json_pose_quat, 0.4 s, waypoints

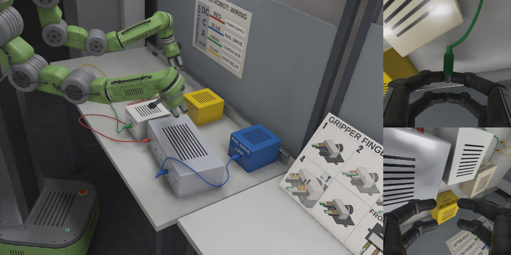R 627 -79 994, 0 68 -73, -63 57 53, 29, tips 18 -23 131, 18 23 131, -18 23 131, -18 -23 131. L 617 321 935, 32 2 -95, -29 95 -8, 1, tips 18 9 129, 18 -9 129, -18 -6 129, -18 6 129. Base. Camera 710 -1270 1726, 0 82 -57, 100 5 7
{"right": {"position": [0.627, -0.079, 0.994], "rotation": [0.123, -0.309, 0.878, 0.344], "gripper": 0.029, "thumb": [0.018, -0.023, 0.131], "index": [0.018, 0.023, 0.131], "middle": [-0.018, 0.023, 0.131], "ring": [-0.018, -0.023, 0.131]}, "left": {"position": [0.617, 0.321, 0.935], "rotation": [0.161, -0.152, 0.975, -0.014], "gripper": 0.001, "thumb": [0.018, 0.009, 0.129], "index": [0.018, -0.009, 0.129], "middle": [-0.018, -0.006, 0.129], "ring": [-0.018, 0.006, 0.129]}, "base": [0.000, 0.000, 0.000]}

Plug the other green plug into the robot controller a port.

{"right": {"position": [0.624, -0.043, 0.969], "rotation": [0.112, -0.315, 0.860, 0.386]}, "left": {"position": [0.654, 0.168, 0.971], "rotation": [0.269, -0.111, 0.950, -0.111], "gripper": 0.000, "thumb": [0.018, -0.005, 0.120], "index": [0.018, 0.013, 0.113], "middle": [-0.018, 0.014, 0.113], "ring": [-0.018, -0.015, 0.113]}}
